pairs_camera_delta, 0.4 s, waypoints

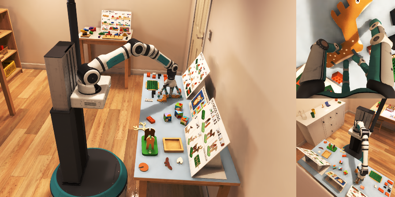R 176 -33 2040, -5 85 52, -5 -52 85, 41, tips 0 -31 144, 91 -30 145, 16 22 145, -15 23 145, -94 -31 143. Base. Camera 1048, 5 -85 -52

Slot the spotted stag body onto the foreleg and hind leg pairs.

position x=+0 y=-5 z=-1 rotation rx=+0.1 ry=+0.0 rz=+0.0 grip=-15 thumb thumb_x=+0 thumb_y=+4 thumb_z=-2 index index_x=-1 index_y=+1 index_z=+0 middle middle_x=-2 middle_y=-4 middle_z=-2 ring ring_x=+2 ring_y=-4 ring_z=-2 little little_x=+0 little_y=+0 little_z=+0 | base forward=+0 left=+0 turn_left=+0.0
